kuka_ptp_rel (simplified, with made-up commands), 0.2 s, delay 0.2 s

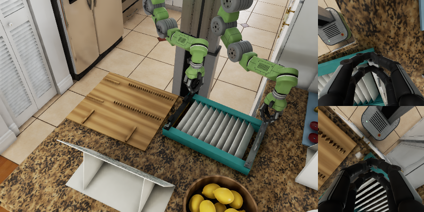R joints -53 -25 81 51 52 -137 -30, 315 119 96, 0 0 -100, -72 70 0, 0, tips 18 -4 145, 18 5 146, -18 5 146, -18 -4 146. L joints 50 -17 75 51 127 138 -37, 346 519 96, 1 1 -100, 41 91 1, 0, tips 19 3 146, 18 -6 146, -18 -4 146, -18 5 146. Torso joints 845. Base. Camera 1360 385 1053, -64 -28 -72, -43 90 3

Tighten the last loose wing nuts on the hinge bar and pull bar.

R: PTP_REL {A1 -0.09, A2 1.93, A3 -4.12, A4 3.64, A5 2.31, A6 -3.04, A7 -23.27}
L: PTP_REL {A1 0.09, A2 2.38, A3 -4.71, A4 3.96, A5 -3.02, A6 4.14, A7 22.55}
L: GRIP(0.2)
